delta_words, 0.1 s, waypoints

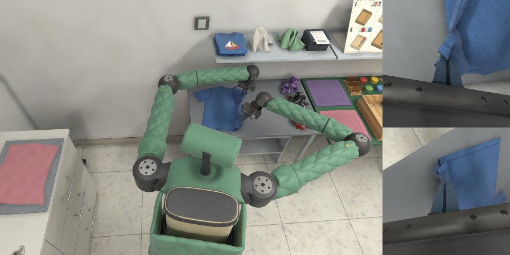R 346 1308 1076, -42 91 6, -90 -42 13, 2. L 386 1309 1297, -3 99 15, -94 -8 32, 4. Base. Camera 2120, 2 79 61, 100 -3 0

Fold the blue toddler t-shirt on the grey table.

R right 25 down 15 near 5 tipaway 1 tipleft 7 close 1 L right 49 down 5 near 8 tipaway 2 cw 5 tipleft 5 close 4 B500500500
